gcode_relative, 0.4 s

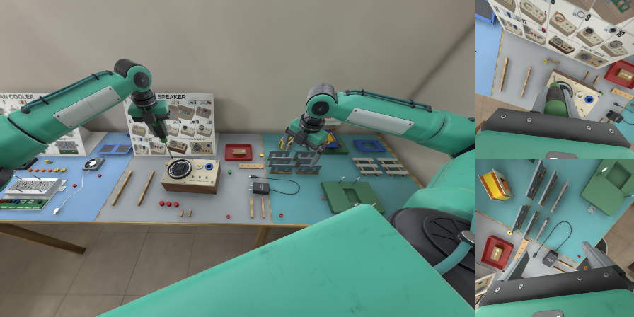R 424 -374 184, 0 0 -100, -94 -34 0, 110. L 666 83 224, 4 0 -100, -16 -99 -1, 29. Base. Head -20 49. Camera 128 -29 612, 62 -23 -75, -34 -94 0

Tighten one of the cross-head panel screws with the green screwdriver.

T2 G91 G1 X-2.3 Y-1.6 Z-1.1 A-0.1 B0.5 C-46.8 S0.0
